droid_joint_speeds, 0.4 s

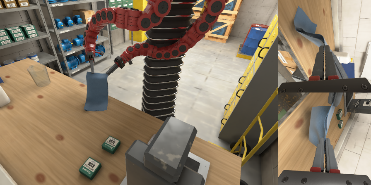R joints 89 32 28 -10 24 -34 -61, 53 -584 1067, 83 3 -55, 55 3 83, 3. L joints -113 11 -1 16 -62 -21 -22, 77 -482 1064, 52 -77 -37, 21 -31 93, 3. Torso joints 876. Camera 976 -476 1583, -77 19 -62, 22 98 2

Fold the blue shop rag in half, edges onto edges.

[0.00, 0.00, 0.00, 0.00, 0.01, 0.00, 0.00, 0.95, 0.00, 0.00, 0.00, 0.00, -0.01, -0.01, 0.01, 0.96, 0.000]
